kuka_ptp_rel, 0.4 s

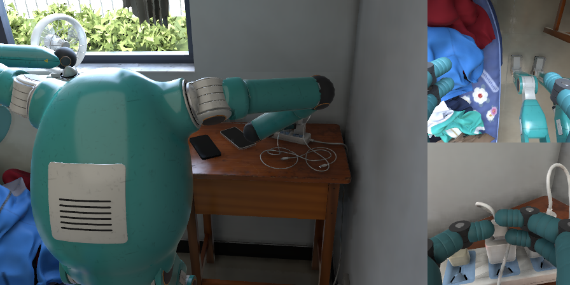R joints 68 80 -90 115 -19 -83 -141, 555 -442 829, 86 -46 -20, -48 -88 -1, 5, tips 0 -13 130, 12 5 130, -12 13 132. L joints 96 93 -76 134 -85 78 -26, 368 276 892, 0 0 -100, 1 -100 0, 95, tips 0 57 146, 12 -56 146, -12 -56 146. Torso joints 421. Base. Camera -945 -409 1585, 86 14 -50, 13 -99 -5

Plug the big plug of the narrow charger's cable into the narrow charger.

R: PTP_REL {A1 -0.03, A2 0.33, A3 0.04, A4 -0.17, A5 -0.03, A6 0.48, A7 0.16}
R: GRIP(0.0)
L: PTP_REL {A1 0.03, A2 -0.04, A3 0.00, A4 0.01, A5 0.00, A6 0.03, A7 0.06}
L: GRIP(95.8)
